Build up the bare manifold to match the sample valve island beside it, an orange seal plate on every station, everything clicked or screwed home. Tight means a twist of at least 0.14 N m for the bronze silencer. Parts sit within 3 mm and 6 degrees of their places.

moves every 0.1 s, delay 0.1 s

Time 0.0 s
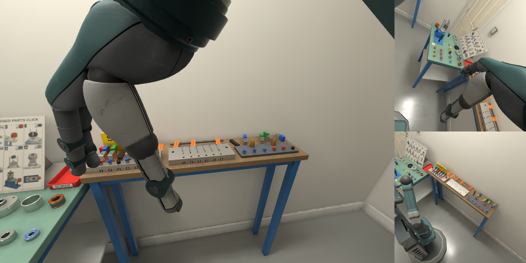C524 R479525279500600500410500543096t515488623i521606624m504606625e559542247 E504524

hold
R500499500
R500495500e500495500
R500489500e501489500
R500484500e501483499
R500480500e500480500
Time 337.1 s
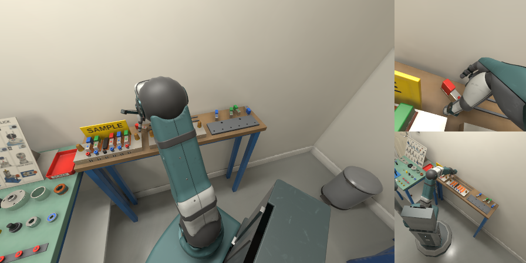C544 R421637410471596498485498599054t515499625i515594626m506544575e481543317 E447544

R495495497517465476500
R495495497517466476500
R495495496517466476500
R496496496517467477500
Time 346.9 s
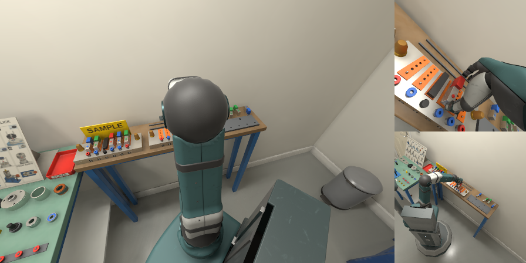C544 R475631401507600502472500596043t515507624i515586625m506545563e498534297 E447544

R500504500
R500503500
hold
hold
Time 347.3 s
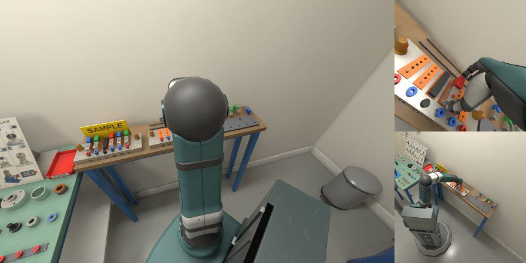C544 R475632401507600502472500596044t515507624i515585625m506545563e497534298 E447544

hold
R500500500t501532496i503469495
R500501500t502540492i504461491
R500503500t502541492i504460491
R500505500t503541491i504460490
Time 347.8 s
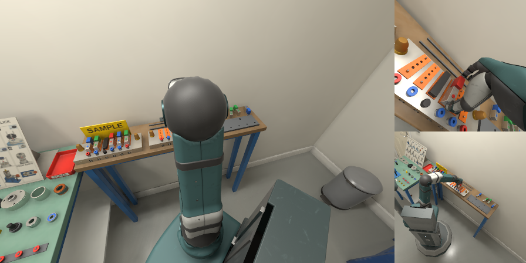C544 R475632401507600502472500596043t514507624i515585625m506545563e497534298 E447544

R500507500
R500510500
R500513500
R500515500
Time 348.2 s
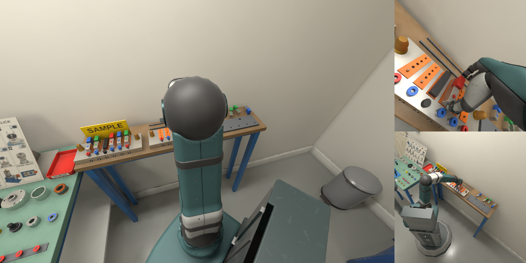C544 R475633401507600503472499596043t514507624i515584625m506545563e497534300 E447544

R500515500
hold
hold
R500507499
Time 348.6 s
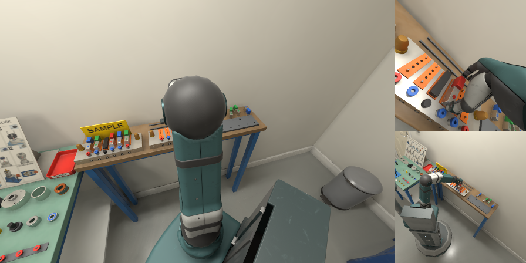C544 R475634402507600503472499596043t514506624i515584625m506545563e497534300 E447544

R500501499
R500498499
R500496499
hold
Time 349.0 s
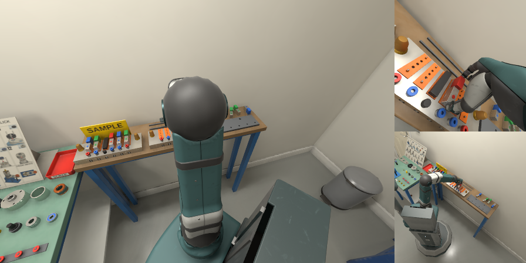C544 R475633400507600502472500596043t514506624i515584625m506545563e497534298 E447544

hold
R500498500t503532496i503470495
R500500500t501511500i501489500
Rt500499500i500501500
R500499500t500497500i500503500
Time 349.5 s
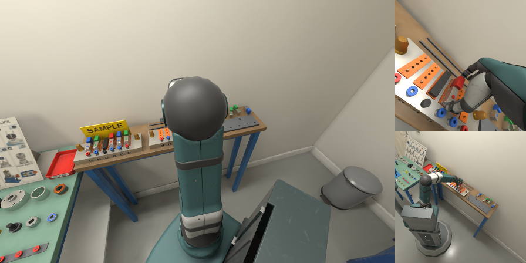C544 R475633401507600503472499596045t514505624i516585625m506545563e497534299 E447544

R500493500t500496500i500505500
R500487500t501492500i500509500m500499505
R500485500t501495500m500498507
R500487500t501499500i500503500m500499509
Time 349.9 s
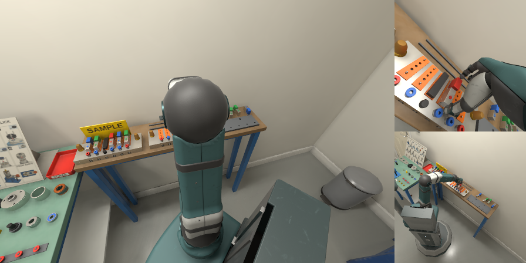C544 R475629401507600502472500596055t514498624i516593626m506544565e498534297 E447544

R500492500
Rm500501504
Rt500501500
hold
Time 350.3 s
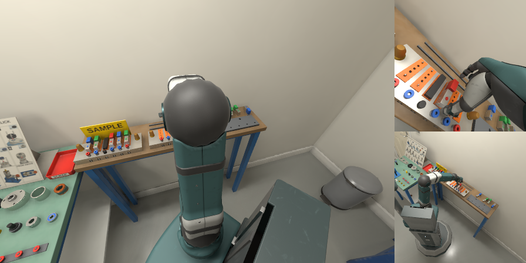C544 R475626401507600502472500596055t515499624i516594625m506544573e498534296 E447544

R501499500m500500501
R504494502500501500500
R509489506500502500500
R519493513500505500500
R530501521500507500500
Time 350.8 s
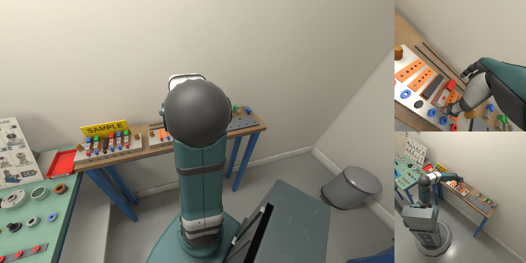C544 R477624402507600502473500596054t515500624i516594626m506544574e498534295 E447544

R542507529500509499500
R550508534500511499500
R555508536500511499500
R557509536500511499500
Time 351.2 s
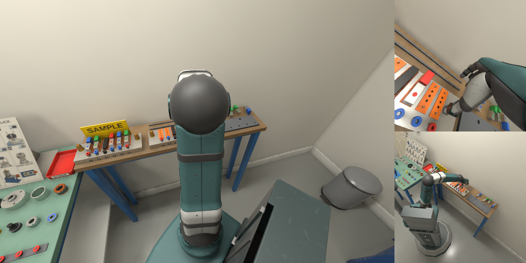C544 R492626413507600501486500599054t515500624i516594626m506544574e499535304 E447544

R557509536501510499500
R556509536501509499500
R552508533501508499500
R545508528501507499500
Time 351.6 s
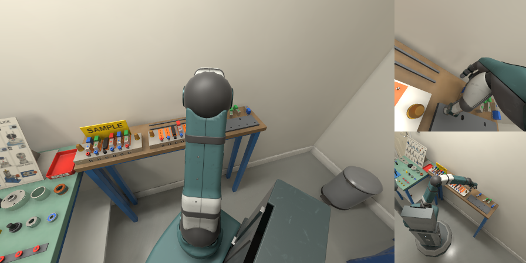C544 R514629428508600499500501600054t515500624i516594626m506544574e505541319 E447544

R533508520501505499500
R521508512
R511505506
hold
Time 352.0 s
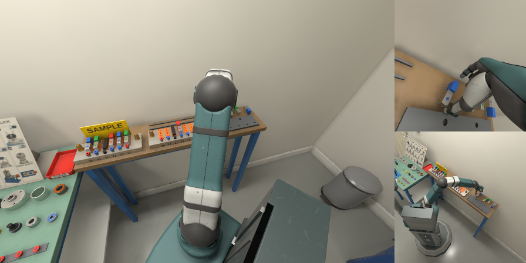C544 R528633436509600499507501600054t515500624i516594626m506544574e509546328 E447544

hold
hold
R501509500
R501517500
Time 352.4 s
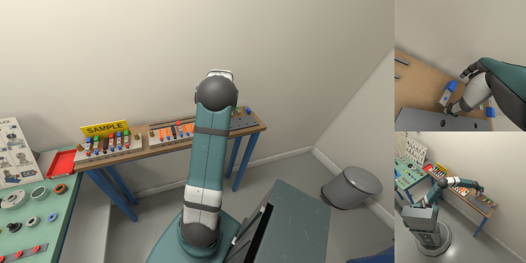C544 R529633437509600499508500600054t515500624i516594626m506544574e510547328 E447544

R500520500
R500517500501500500500
R500510499
hold
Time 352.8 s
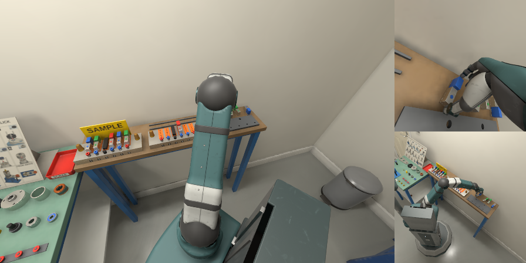C544 R530641437509600499508500600054t515500624i516594626m506544574e510548331 E447544

R500500500
Rt500506500i500495500
hold
Rt500506500i500495500
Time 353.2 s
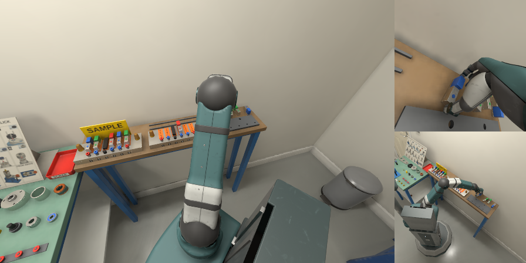C544 R530641437510600500508499600050t515502624i516591626m506544574e510548331 E447544

Rt500506500i500495500
Rt500506500i500495500
Rt500503500i500497500
Rt500511500i500490500m500500498
Rt501518499i501482499m500500497
Rt501521499i501480499m500500497
Rt501522498i501479498m500500497
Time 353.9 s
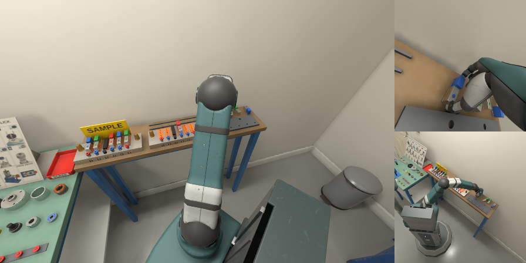C544 R530642437510600500508499600043t515507624i515587625m506544571e510549331 E447544

Ri501479498m500500497
Rm500500497
Rm500500497
R500497500
R500486500m500500497
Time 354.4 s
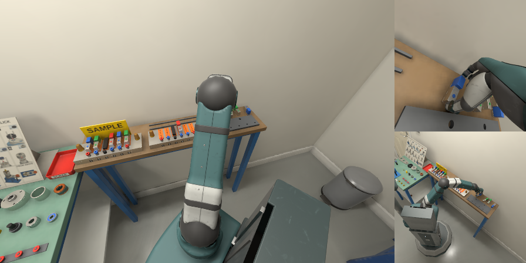C544 R530642437510600500508500600043t515508624i515587625m506544568e510549331 E447544

R499471499
R492458494500499500500m500500497
R483454487500497500500
R469465477500494500500
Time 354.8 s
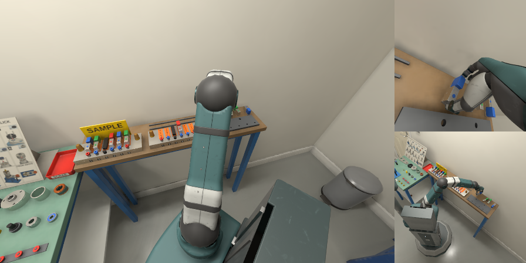C544 R528631436509600500507499600043t515508624i515587625m507544565e509545326 E447544

R456481467500492500500m500501499
R447494461500490500500
R444498459500489500500
R442500458499488500500
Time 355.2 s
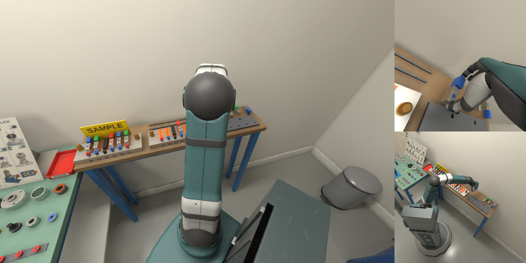C544 R512621424510599502497498600043t515508624i515587625m507545563e503538312 E447544

R443501459499487500500
R449505464499488500500
R458509471500490500500
R473517482499493500500
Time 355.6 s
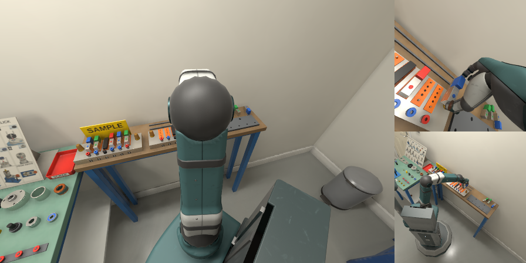C544 R491622408511599504479499598043t515508624i515587625m507545563e500534298 E447544

R486521491
R494516497
R497508499
hold
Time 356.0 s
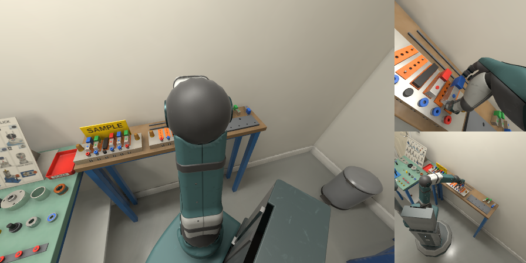C544 R484629402511599504473499596043t515508624i515587625m507545563e499534297 E447544

hold
hold
hold
R499502500
R499504500500499500500
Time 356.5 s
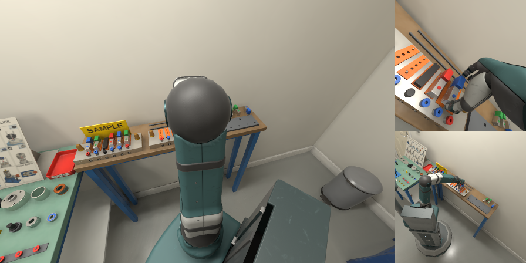C544 R483629403511599504473499596043t515508624i515587625m507545563e499534297 E447544

R500504500
R500504500
R500504500
R500504500
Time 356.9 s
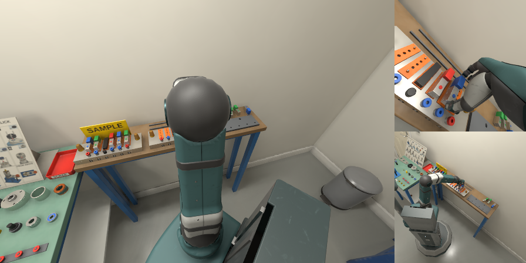C544 R483631403511599504473499596043t515508624i515587625m507545563e498534298 E447544

hold
R500501500501500500500
hold
hold
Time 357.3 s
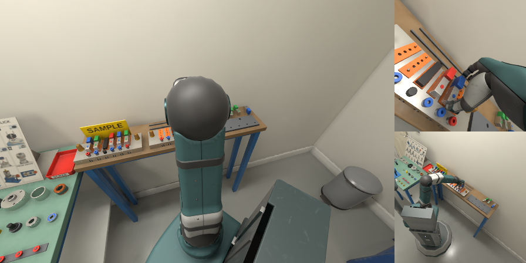C544 R483632403511599504473499596043t515507624i515586625m507545563e498534299 E447544

R500500500t500526497i502474497
R500501500t502539492i504462492
R500503500t502541491i504460491
R500505500t503541491i504459491
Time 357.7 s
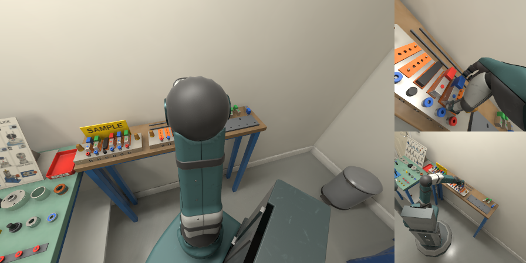C544 R483632403511599504473499596043t514508624i515586625m507545563e498534299 E447544

R500507500
R500510501
R500513501
R500516500t505542491
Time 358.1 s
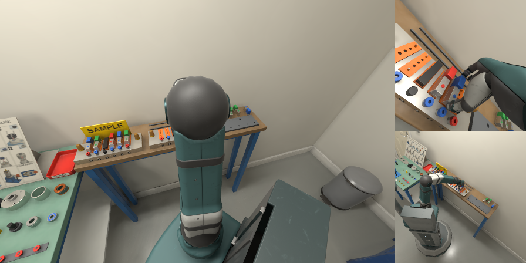C544 R483633403511599505473498596042t513508624i515586625m507545563e498534300 E447544

hold
R500515500
hold
hold
R500507500
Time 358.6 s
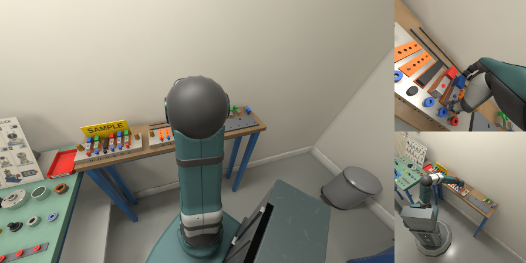C544 R483634404511599505473498596042t514508624i516586625m507545563e498534301 E447544

R500501500
R500498500
R500496500
hold
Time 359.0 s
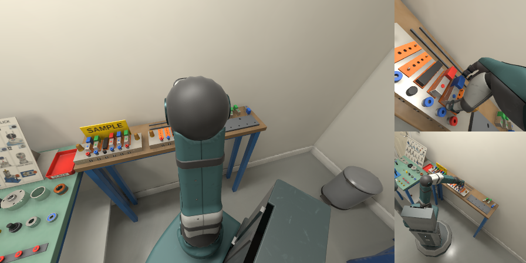C544 R483633403511599504473499596042t514508624i516586625m507545563e498534299 E447544

hold
R500498500t502532495i502469495
R500500500t500511500i500489500
Rt500499500i500501500
R500499500t500497500i500503500
R501493500t500496500i500505500
R500487500t501491500i500509500m500499505
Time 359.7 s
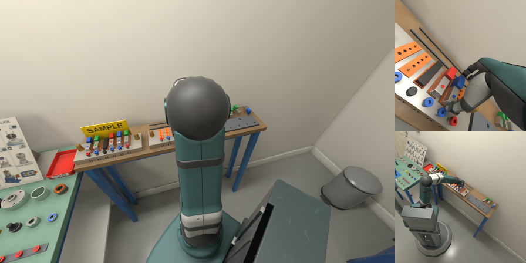C544 R483633403511599505473499596046t514505624i516588626m507545563e498534299 E447544

R500485500t501494500i500506500m500498507
R500487500t501498500i500502500m500498508
Rm500500506
Rm500501504
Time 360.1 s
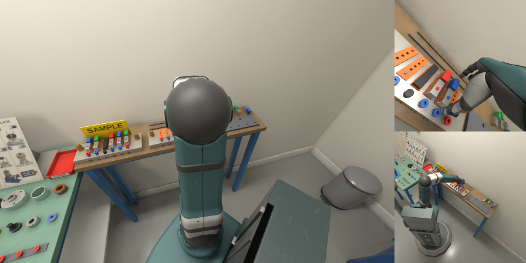C544 R483627403511599505473499596056t515498625i516595626m507543570e499534296 E447544

R500500500t500501500
R500500500i499499500
R501499500m500500501
R504494502500501500500
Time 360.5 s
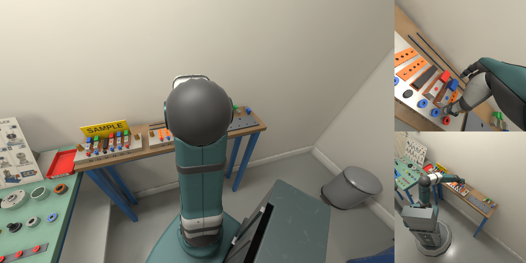C544 R483627403511599504473499596054t515500625i515594626m506544573e499534296 E447544

R509489505500502500500
R520492512500504500500
R532500519500507499500
R544507527500509499500
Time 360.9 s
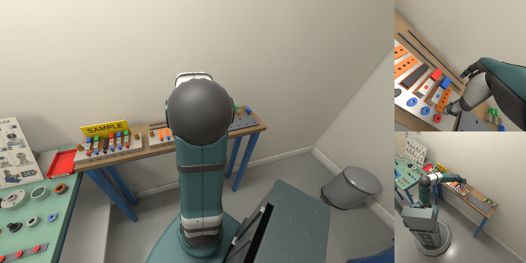C544 R489624406512599504477499597054t515500625i515594626m506544574e499534296 E447544

R552508531500510499500
R557508533501511499500
R558508534501510499500
R559509534500510499500
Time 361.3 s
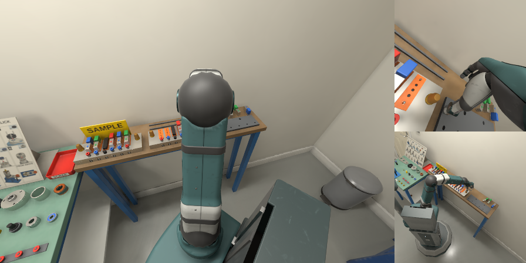C544 R510627419513599502492499600054t515500625i515594626m506544574e502537308 E447544

R559509534500509499500
R560509534501508498500
R559508533501507498500
R554507530500507499500
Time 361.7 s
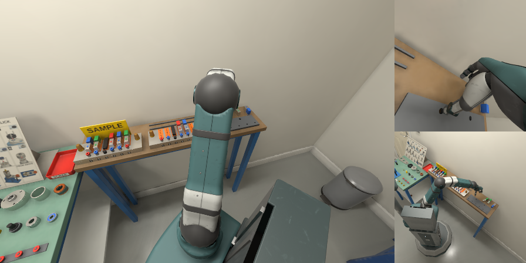C544 R533631433514599500504500600054t515500625i515594626m506544574e509543323 E447544

R548507526500506499500
R537505520501504499500
R526503513501503499500
R514501507
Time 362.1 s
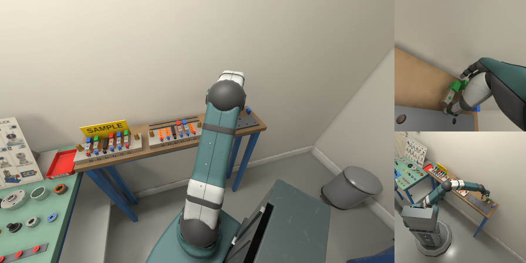C544 R551633443515599498512500599054t515500625i515594626m506544574e517552334 E447544

hold
hold
hold
R500509499
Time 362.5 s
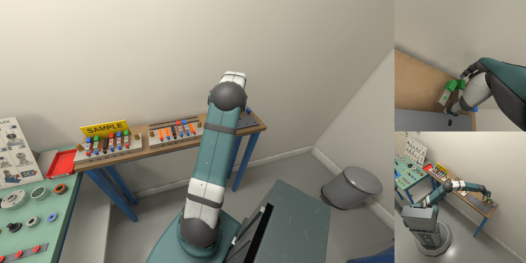C544 R553633444515599498513500599054t515500625i515594626m506544574e518554336 E447544

R500517500
R500520500
R500516500
R500510499
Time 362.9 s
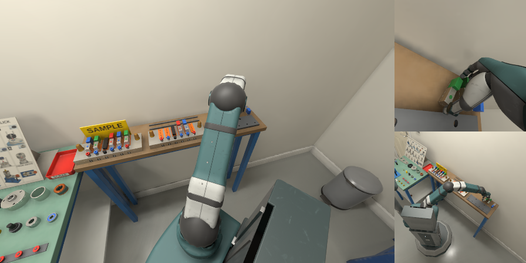C544 R553640444515599498513500599054t515500625i515594626m506544574e519555337 E447544

R500504500
hold
Rt500504500i500496500
hold
Rt500504500
Rt500504500i500496500
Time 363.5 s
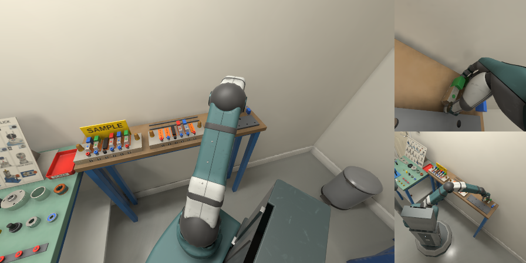C544 R553641444515599498513500599049t515503625i515590626m506544574e519556338 E447544

Rt500504500
Ri500496500
Ri500498500
Rt500510500i501490500m500500498
Rt501518499i502483499m500500497
Rt501520499i502481499m500500497
Rt501521498i501479498m500500497
Rt501521498m500500497
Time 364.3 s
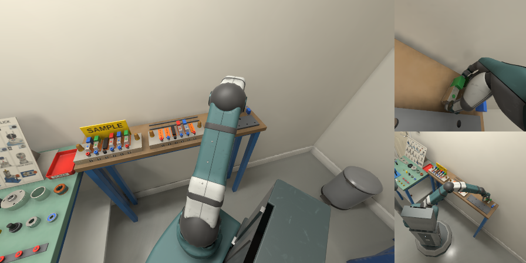C544 R553641444515599498513500599043t515507625i516586626m507544571e519556338 E447544

Rm500500497
Rm500500497
hold
R500497500m500500497
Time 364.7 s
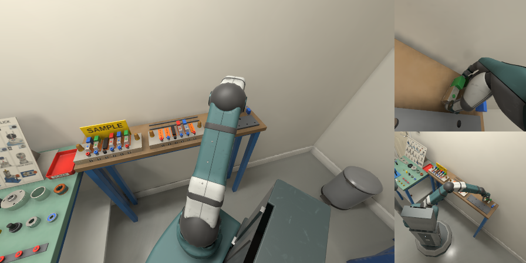C544 R553641444515599498513500599043t515507624i515586625m507544567e519556338 E447544

R500485500
R499471499m500500497
R492459494501498499500
R482453489501497499500
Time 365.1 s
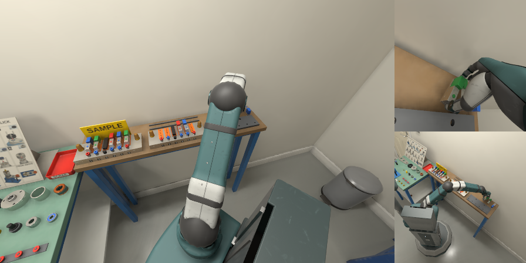C544 R553634443515599499512500599043t515507624i515586625m507544564e518554336 E447544

R466464479500495500500m500501499
R453482470499493500500
R445494465499492500500
R440498463500490500500
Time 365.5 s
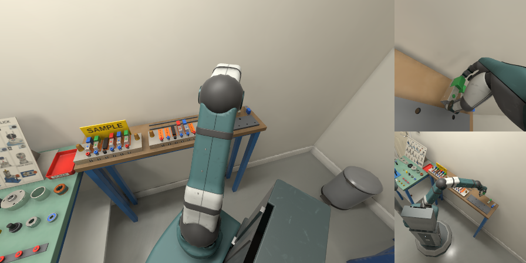C544 R538622434516599500504499600043t515507624i515586625m507545563e512545325 E447544

R439500462500489500500
R438500462499489500500
R437500462499488500500
R439501463499488500500
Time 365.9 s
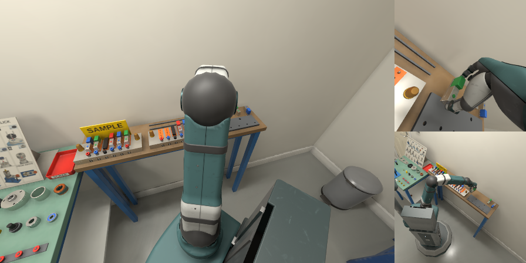C544 R513621418517599503489498599043t515507624i515586625m507545563e504537309 E447544

R445505467499488500500
R455509474499490500500
R470516484499494501500
R485520493
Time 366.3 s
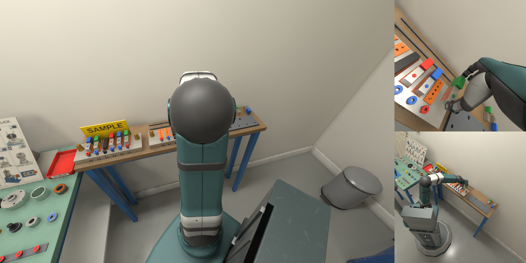C544 R494624406517598506473499596043t515507624i515586625m507545563e500534297 E447544

R494517498500499500500
R497509499500499500500
hold
hold
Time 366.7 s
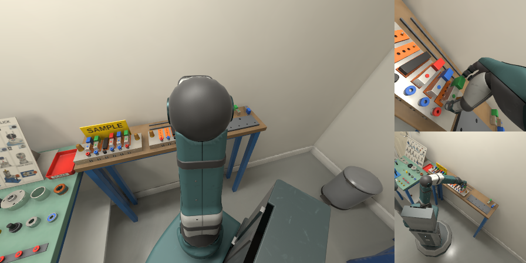C544 R491629405516598506472499596043t515507624i515586625m507545563e499534298 E447544

hold
R499502500
R499504500
R500504500
R500503500
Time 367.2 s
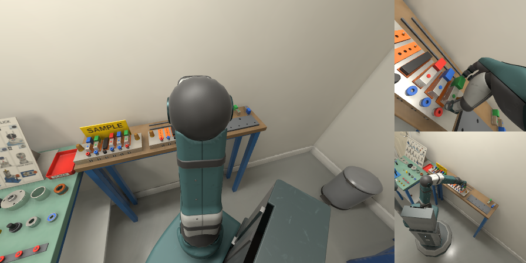C544 R491630405516599506472499596043t515507624i515586625m507545563e499534299 E447544

R500503500
R500503500
R500502500
hold
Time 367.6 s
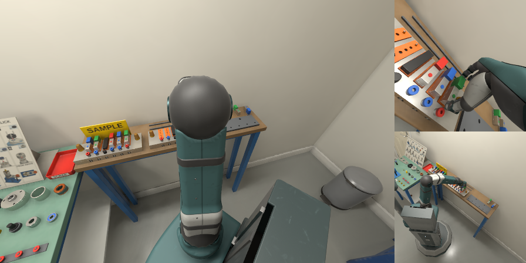C544 R491632405516599506472499596043t515507624i515586625m507545563e499534300 E447544

hold
R500500500t500525497i502475497
R500501500t502538492i504462492
R500503500t502540491i504460491
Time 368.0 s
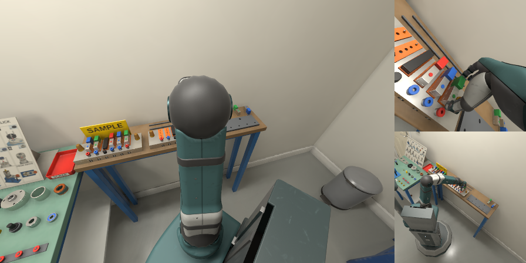C544 R491632405516599506472499596043t515507624i515586625m507545563e499534300 E447544

R500505500t502541491i504459490
R500507500
R500510501
R501513501499500500500
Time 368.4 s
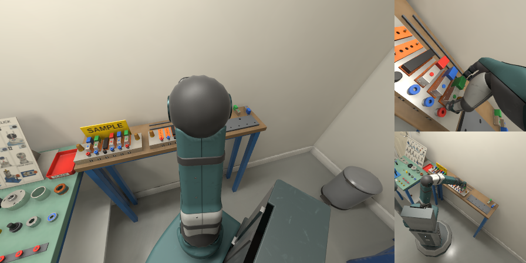C544 R491633405516598506472499596042t514508624i513585625m507545563e499535301 E447544

R501515500
R500515500
hold
hold
R501507500
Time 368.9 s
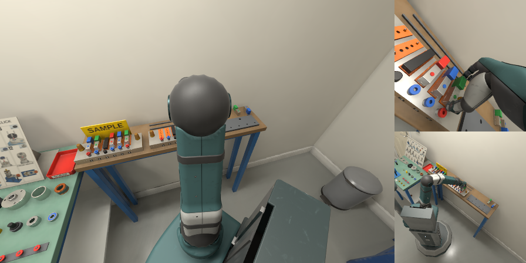C544 R491634406516598506472499596043t513507624i513585625m507545563e499535302 E447544

R501501500
R500498500
R500496500
hold
